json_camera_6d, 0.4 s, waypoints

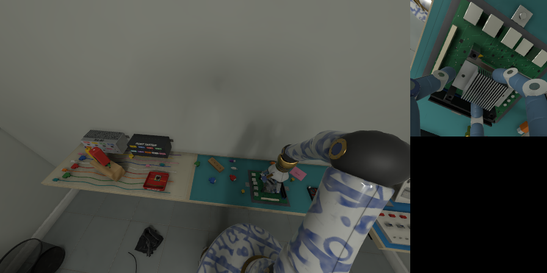R 351 249 729, -1 72 69, 11 -69 72, 54, tips 0 -42 147, 28 13 149, -29 14 149. Base. Head 25 45. Camera 754, 0 -71 -71
{"arm": {"position": [0.351, 0.249, 0.729], "rotation": [-0.994, -0.078, 0.073, 0.107, -0.691, 0.715], "gripper": 0.054, "thumb": [0.000, -0.042, 0.147], "index": [0.028, 0.013, 0.149], "middle": [-0.029, 0.014, 0.149]}, "base": [0.000, 0.000, 0.000], "head": [0.438, 0.787]}

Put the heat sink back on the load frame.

{"arm": {"position": [0.350, 0.252, 0.733], "rotation": [-0.994, -0.078, 0.077, 0.110, -0.693, 0.713], "gripper": 0.040, "thumb": [0.000, -0.042, 0.147], "index": [0.017, 0.012, 0.146], "middle": [-0.019, 0.013, 0.147]}, "base": [0.000, 0.000, 0.000], "head": [0.438, 0.787]}
